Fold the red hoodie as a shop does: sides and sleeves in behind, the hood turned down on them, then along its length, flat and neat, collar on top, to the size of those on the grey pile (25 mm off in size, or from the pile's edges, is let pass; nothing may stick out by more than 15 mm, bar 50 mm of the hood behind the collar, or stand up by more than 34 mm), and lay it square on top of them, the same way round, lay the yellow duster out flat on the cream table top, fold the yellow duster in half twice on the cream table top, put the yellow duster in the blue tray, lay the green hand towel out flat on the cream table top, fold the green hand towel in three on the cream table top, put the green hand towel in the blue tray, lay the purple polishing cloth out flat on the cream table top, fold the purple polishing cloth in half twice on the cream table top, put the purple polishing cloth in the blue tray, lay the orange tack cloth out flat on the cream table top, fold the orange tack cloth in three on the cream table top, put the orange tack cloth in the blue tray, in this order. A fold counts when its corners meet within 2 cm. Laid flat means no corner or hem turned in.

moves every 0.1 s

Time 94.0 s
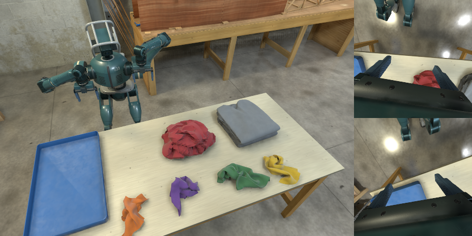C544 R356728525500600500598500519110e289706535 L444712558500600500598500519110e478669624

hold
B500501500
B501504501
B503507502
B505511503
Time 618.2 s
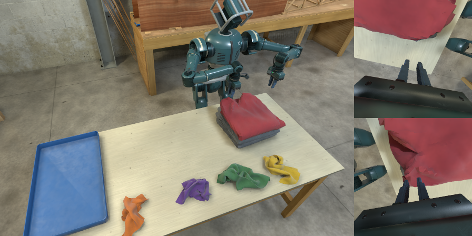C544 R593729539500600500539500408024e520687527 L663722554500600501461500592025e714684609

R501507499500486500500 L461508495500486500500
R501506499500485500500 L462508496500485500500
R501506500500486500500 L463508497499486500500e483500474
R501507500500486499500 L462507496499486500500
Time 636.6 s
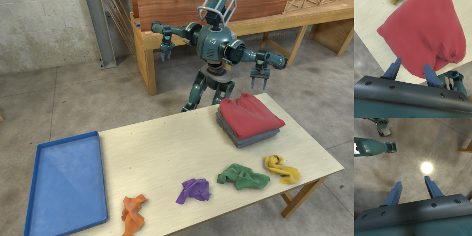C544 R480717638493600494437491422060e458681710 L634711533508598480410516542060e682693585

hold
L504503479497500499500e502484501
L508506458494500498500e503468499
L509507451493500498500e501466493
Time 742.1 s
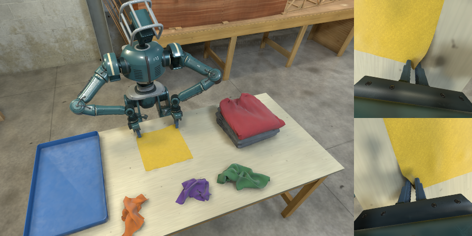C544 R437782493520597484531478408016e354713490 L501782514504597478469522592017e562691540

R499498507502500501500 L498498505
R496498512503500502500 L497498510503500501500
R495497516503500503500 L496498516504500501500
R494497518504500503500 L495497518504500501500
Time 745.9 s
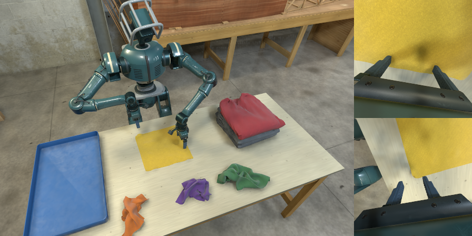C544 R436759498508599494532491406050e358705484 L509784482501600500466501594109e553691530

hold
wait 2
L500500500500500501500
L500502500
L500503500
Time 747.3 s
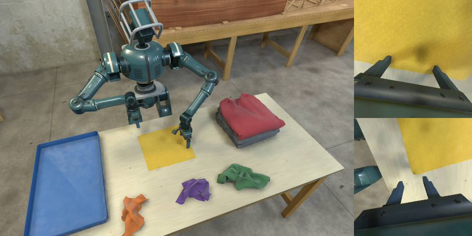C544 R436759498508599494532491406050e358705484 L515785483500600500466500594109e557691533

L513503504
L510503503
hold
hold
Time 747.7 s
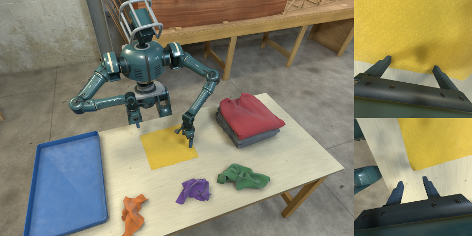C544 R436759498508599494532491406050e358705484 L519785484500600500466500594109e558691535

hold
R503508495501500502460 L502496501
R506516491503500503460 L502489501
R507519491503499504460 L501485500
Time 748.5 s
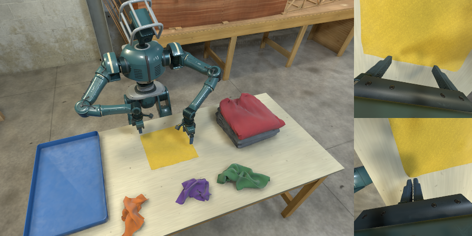C544 R440771492501600500534500406004e365710483 L520775484500600500465500594106e561686537

R501518498 L495488514500500500460
R500519499 L493489517500500500460
R500519499 L493488516500500500460
R500519499 L494489515500500500461
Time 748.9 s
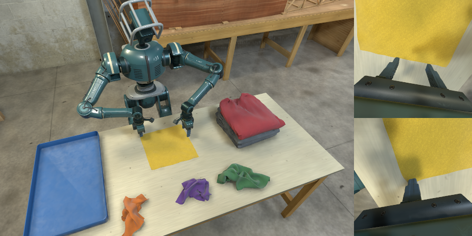C544 R440780491499600500534500406000e367713484 L516769492500600500465500594066e564682540

R501517500 L495490515
R499511502 L494494516
R498504505 L493498517
R497501507 L493500518
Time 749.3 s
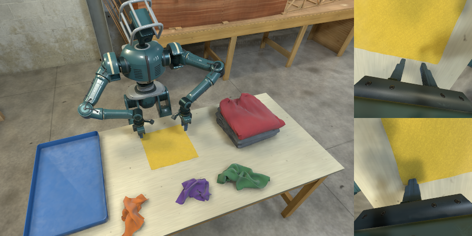C544 R440784492500600500534500406000e367715485 L513767499500600500465500594040e566681543

R496500507 L493500518
R496500507 L493500518
R497499507 L493500518
R498495505 L491501524e501497503
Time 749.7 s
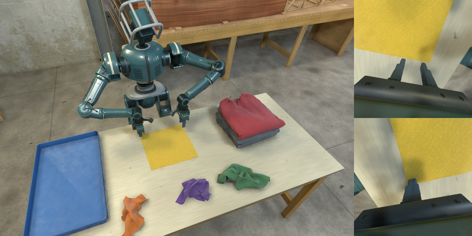C544 R438784496500600500534500406000e365716486 L510767507500600500465500594040e567681545

R500488503500500500540e499494496 L490501528
R502478501 L494500521
R503470498 L497500513
R504467497 L498501509501500500500
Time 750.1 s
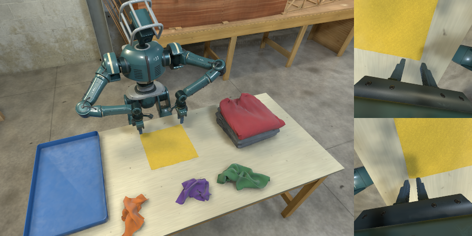C544 R439773495500600500534500406023e365712484 L507767516500600500465500594040e568680547

R504469497 L498500507
R503482499 L498500505
R501494500
hold
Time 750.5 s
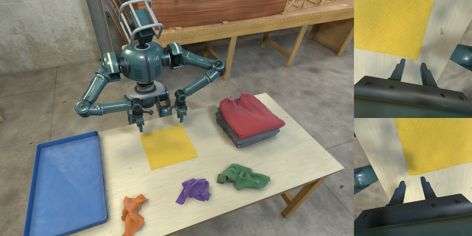C544 R440766495500600500534500406040e366709482 L507767517500600500465500594040e568680547

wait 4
L499500500
hold
hold
hold
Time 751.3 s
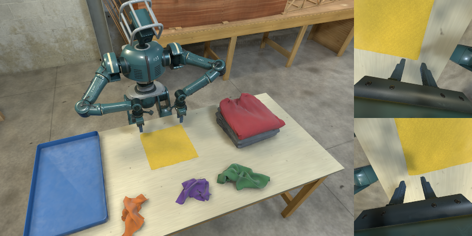C544 R440766495500600500534500406040e366709482 L507767517500600500465500594040e568680547

R502512503499500499500 L498511502499500499500
R503523507 L497522504498501499500
R503527508498499499500 L497526504
R502527507 L498526504498500500500
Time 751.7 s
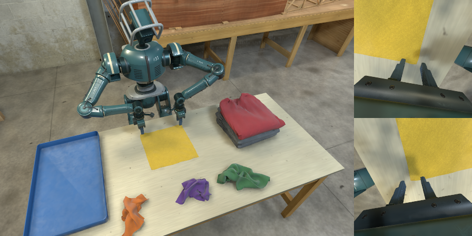C544 R441775497501600498534498406040e367713483 L506775519501600499466502594040e567685545

R501526504 L499525503
R501523501 L501523501
R500514499 L501514500
hold
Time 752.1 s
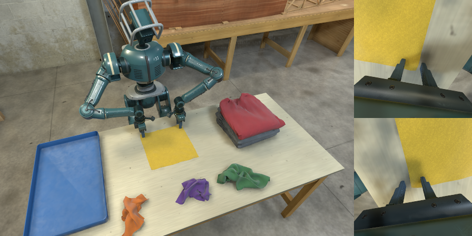C544 R442784498501600498535498406040e368717485 L506784519501600497466503594040e566691544

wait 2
R500500500 L500500500
R500502500 L500502500
R500503500 L500503500
R500503500 L500503500
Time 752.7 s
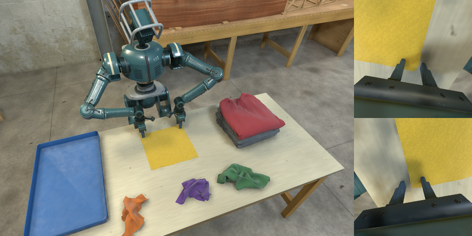C544 R441785498501600498535498406040e368717485 L506785519501600497465503594040e566692544

R500503500
L500503500
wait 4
R500502499500500500494 L500503499500500500494
R501502498 L501502498
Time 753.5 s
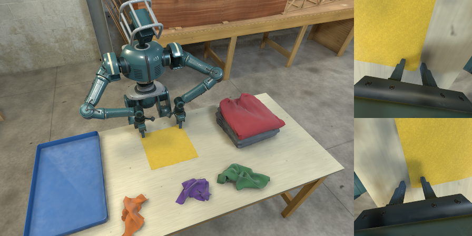C544 R441785498501600498535498406040e368717485 L505785519501600498466503594039e566692544

R501502497499500500489 L501502496499500500490
R501502497 L501502496
R501502497500500500493 L501503497500500500490
R502502496 L502503496500500500490
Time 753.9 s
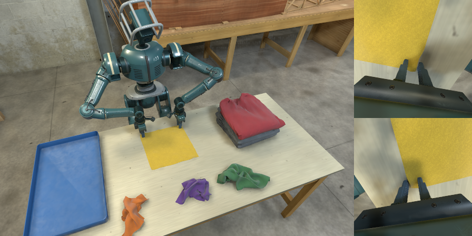C544 R442785497501600497535497406022e368717485 L506785518501600497466504594022e565692544

R501503497500500500492 L502502497500500500493
R501503496 L502503497
R501503497500500500494 L502503497500500499495
R501502496 L502503496
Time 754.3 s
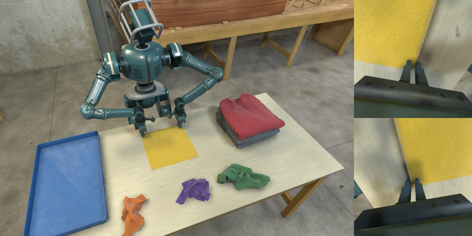C544 R443785495502600496535496406010e369717485 L506785517502600496466504594011e565691544

R501503497500500500497 L502502497500500500496
R501503496 L502503496
L502503497
R500502497 L502503498
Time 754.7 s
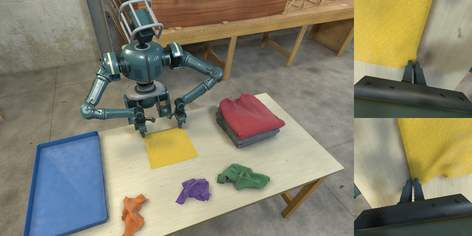C544 R443785494502600496535496406007e369717485 L507785515501600496466504594006e565691544

L502503498
R500503498
hold
hold
hold
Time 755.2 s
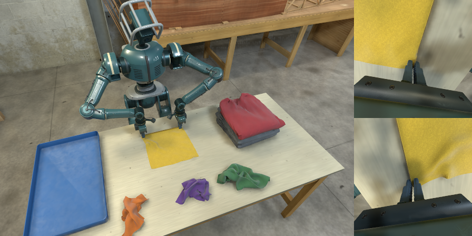C544 R443785494502600496535496406006e369717485 L507785515501600496466504594006e565691544

R500493497501500500500 L502492498501500500500
R501484495502500501500 L503482495502499500500
R502478494502500501495 L502477494503499501495
R502477494502500501500 L502478494503500501500
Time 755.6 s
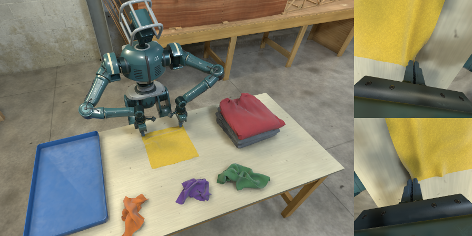C544 R444777492501600499535499406002e369714483 L508777513500600499465501594002e566687545

R504476487503500501500 L504477487502500500500
R507475480503500501500 L505475480502500500500
R508475478502500501500 L506476478503500501500
R508476479502500501500 L507477478
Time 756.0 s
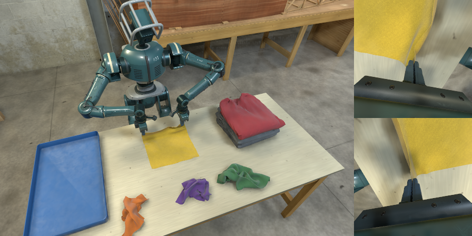C544 R447766483499600503534503406002e372709480 L510766505499600503465497594002e566681544

R508482478 L508483477502500501500
R509489475501500500500 L509489475
R510493474502500500500 L509492475501500500500
R509493474 L509492476501500500500
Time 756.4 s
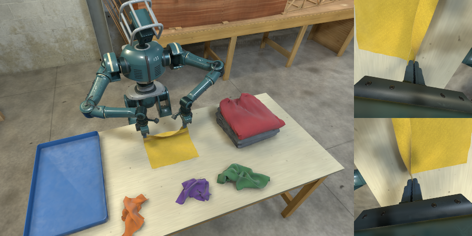C544 R451761473499600505534506406002e376705477 L514761494499600505465495594002e565679542

R509491475501500500500 L509492476501500500500e493495491
R508492476501500501500 L510493476501500500500
R508498476 L510499476501500500500
R508505476 L510504477
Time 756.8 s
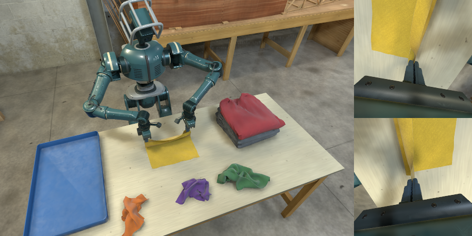C544 R455759462498600507534507406002e382702476 L519759483498600507465493593002e562678538

R509507476501500500500 L509506476
R509507476 L509506475500500500500
R508506475 L508507475501500500500
R507508475500500500500 L508507475
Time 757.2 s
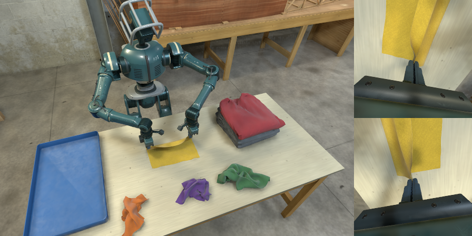C544 R459762451497600508534509406002e389703475 L523762472498600508465492593002e557682532

R507513477 L509513477
R507519480 L510520479
R508522480 L510523479
R508521480 L508521480
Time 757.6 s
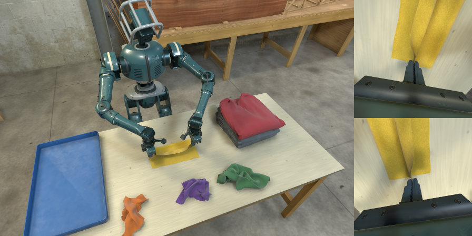C544 R462769443497600509534509407002e399704475 L527769464498600508465491593002e549688527

R505513487 L504513488
hold
hold
hold
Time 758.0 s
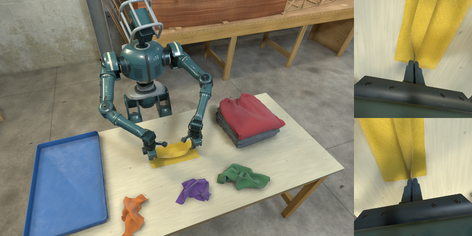C544 R463773439497600508534508406002e403705476 L528773461498600508465492593002e546691525

hold
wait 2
R500501500 L501501499
R503506497 L503507496501500501500
R505512495 L505514492
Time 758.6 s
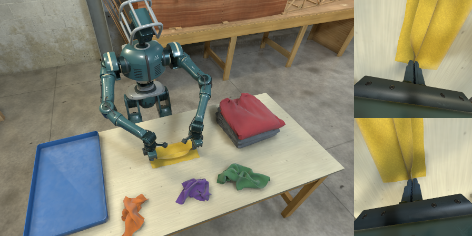C544 R463774439498600508534508407002e404706476 L529774460498600508465491593002e545692524

R505516494 L506516490500501501500
R505516494 L507516490
R505516495 L505516492499500500500
R504516496499500500500 L503515495498500499500
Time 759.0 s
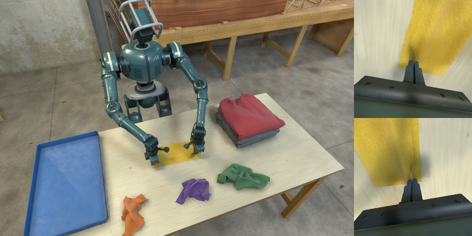C544 R466782436497600508534509406002e411708478 L531782456497600508466491594002e538699521

R502510498 L502509497
R500503499499500500500 L501504499
hold
hold
R500502500
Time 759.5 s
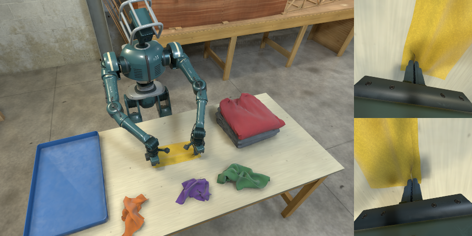C544 R466783436497600507534508406002e412709479 L532783456498600507466493594002e537700521

R500502500500500500528 L500501500500500500528
R500502498499500499500 L501501498499500500500
R501502497498500499500 L501501497498500499500
R501500496498500499500 L500499497497500499500
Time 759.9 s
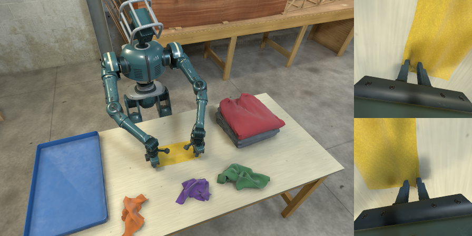C544 R466784435498600506534506406021e412709479 L532784455498600506466494594021e537700521

R502499496497500499500 L500498497
R502499496497500499500 L501499497498500499500
R502500496498500499500 L500500497497500499500
R501500496498500499500 L501500497
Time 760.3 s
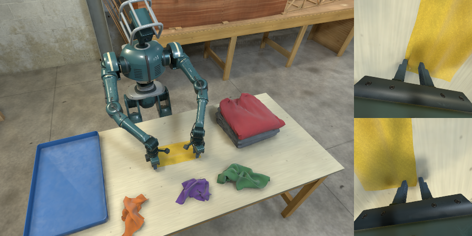C544 R467783433500600502535502406030e412709479 L532783453500600501465499594030e539699522

R502500496498500499500 L501500496498500499500
R502500493497500499500 L500500494497500499500
R502499491496500499500 L502499492496500499500
R503499490495500499500 L503499490495500499500
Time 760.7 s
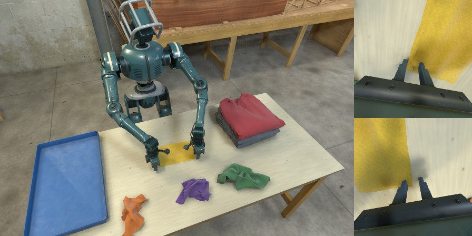C544 R468783430501600497535496406030e412709479 L533783451501600496466504594030e539699522

R503499490495500498500 L504499489495500498500
R503499490496500498500 L504499490496500498500
R503498491496500499500 L503497491496500499500
R503489496 L501489496
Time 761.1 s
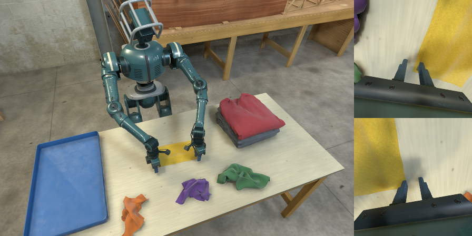C544 R470782426504599491535490407030e413708479 L534782446503599490466510593030e538699521

R500479501 L500480501
R498475503 L500476503
R499476503 L500475503
R499477503 L499476504500500500500
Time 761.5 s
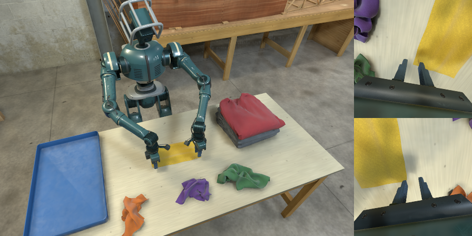C544 R469771427504599490535489407030e408704476 L534771448503599490466511593030e543692523

R499478502 L499478504
R500486501 L500487503
L500496501
R500501500
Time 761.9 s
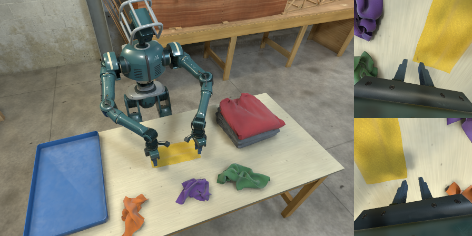C544 R469766428504599490535490407030e406701475 L534766449504599490466511593030e546688524

hold
hold
hold
R487494505501497500510 L497510508499496500500
R474488510502493501500 L495519517498492500500
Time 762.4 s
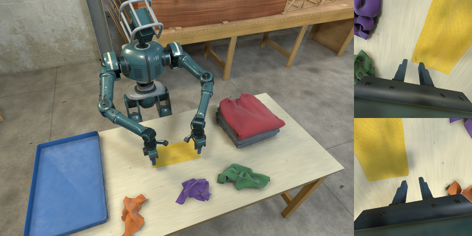C544 R465765429504600491538491408036e403701475 L533769451504599489462512592030e547688525

R468486511502492501500 L494522521498490500500
R469487511502492501500 L495523520498491501500
R469487512503492501500 L497528515498495501500
R469486512503492501500 L498529508
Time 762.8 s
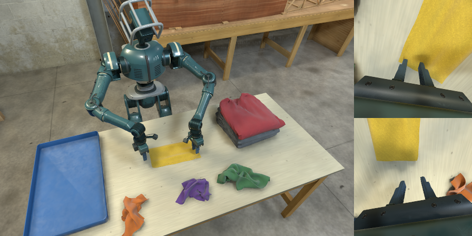C544 R451759434503600495549494413040e386698474 L531781459505599487452514587030e552692529

R469487511503491502500 L501518499
R470488511503491502500 L505505492
R470488511503492502500 L507500489
R470488512503492501500 L507500489
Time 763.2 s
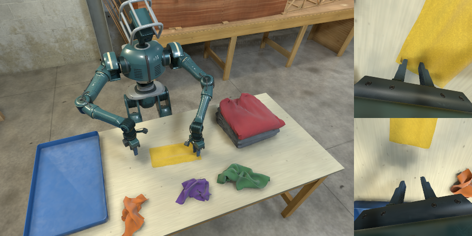C544 R439754438501600498559498419040e373695476 L533783456505599487452514587030e549695528

R472490517502491501500 L507500489
R472493522500489501500 L507500489
R472495524500488500500 L508500488
R474497524501489500500 L508500488
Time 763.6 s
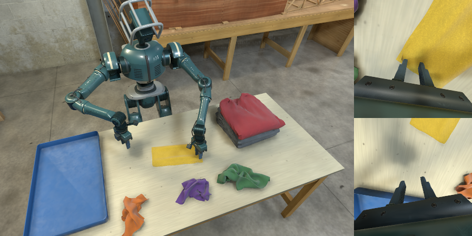C544 R425750449501600499573499432040e359693481 L537783450504599487452514587030e546698526

R474497525501489500500 L509500488
R474496525500489500500 L508500488
R473495525500489501500 L509500487
R473496525501489501500 L509499488500499500510
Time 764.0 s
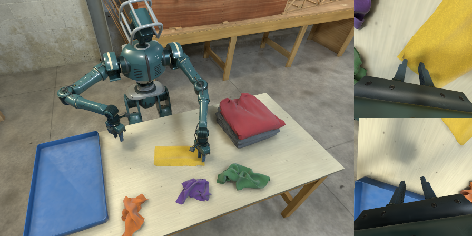C544 R413748460500600499584499445040e346691489 L541783445504599487452514587030e539700522

R474497525501489500500 L506492496500494500500
R476497524500490500500 L503485503500488501500
R486498515500494500500 L502481505500486502500
R496499504 L501481505501486502500
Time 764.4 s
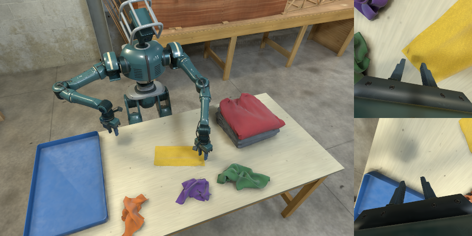C544 R405747468501600499590499456040e336688498 L542777446504599488438512577040e541697523

L501482506501486502500
L501481507501486502500
L501481506501486502500
L500483505501487502500
